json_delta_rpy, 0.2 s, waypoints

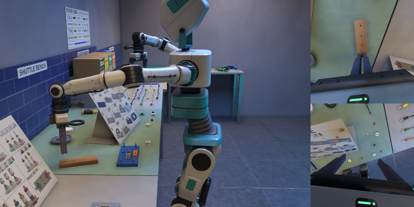R 371 -180 258, 0 0 -100, -35 -94 0, 128. L 534 524 71, 0 0 -100, -52 85 0, 8. Base. Camera -58 1610 565, 17 -95 -24, -98 -18 -1

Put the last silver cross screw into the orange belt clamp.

{"right": {"position": {"x": -0.9, "y": -0.7, "z": -0.3}, "rotation": {"roll": 0.1, "pitch": 0.0, "yaw": 0.5}}, "left": {"position": {"x": -52.2, "y": -45.5, "z": 29.9}, "rotation": {"roll": -0.2, "pitch": 0.2, "yaw": 0.7}, "grip": 0.00}, "base": {"forward": -0.1, "left": 0.0, "turn_left": 0.0}}
